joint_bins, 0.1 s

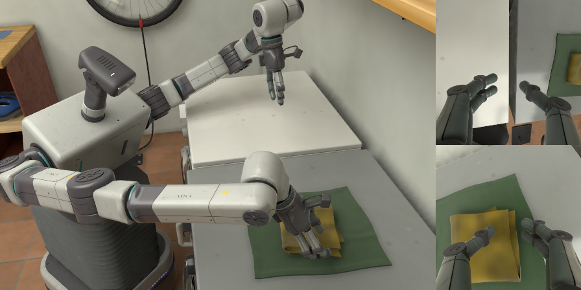R joints 134 -1 -98 22 -66 69 -97, 920 38 902, 41 37 -83, 51 -85 -12, 43, tips 0 -30 145, 12 30 147, -12 29 147. L joints 151 61 -82 84 -80 116 -21, 622 361 1031, 20 -5 -98, 66 -73 17, 36, tips 0 27 145, 12 -26 147, -12 -26 147. Torso joints 21. Camera 1121 -531 1559, -53 63 -57, 79 61 -5

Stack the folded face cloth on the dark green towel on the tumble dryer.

127 129 128 131 127 126 129 86 128 128 128 128 128 128 128 128 128 128 128 128 128 128 128 128 73 128 128 128 128 128 128 128 128 128 128
